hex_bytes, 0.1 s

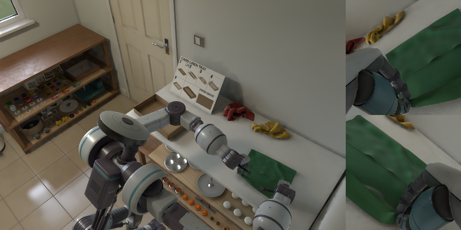R 505 1474 796, 0 100 0, 55 0 84, 0, tips 22 51 150, 30 71 153, 6 73 153. L 318 1434 944, -2 100 -3, -59 -3 -81, 0, tips 22 -52 151, 30 -69 154, 6 -66 153. Base. Camera 2293, -4 71 71, 100 6 0

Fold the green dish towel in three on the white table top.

800800800800800800FFF8018197FA7F67EB7FA800800800800800800800800800FFF800800800800800800800800800800800800
